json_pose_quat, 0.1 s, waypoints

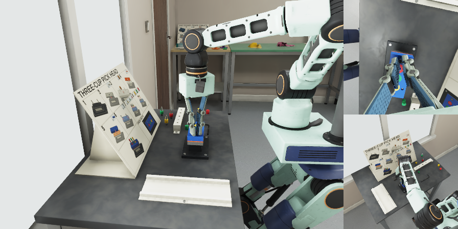R 382 156 949, 0 0 -100, 93 37 0, 9. Camera 389 923 1314, 9 -92 -38, -100 -8 -2
{"arm": {"position": [0.382, 0.156, 0.949], "rotation": [0.001, -0.559, -0.829, 0.000], "gripper": 0.009}}

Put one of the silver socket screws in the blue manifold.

{"arm": {"position": [0.382, 0.156, 0.948], "rotation": [-0.002, -0.740, -0.672, 0.002], "gripper": 0.000}}
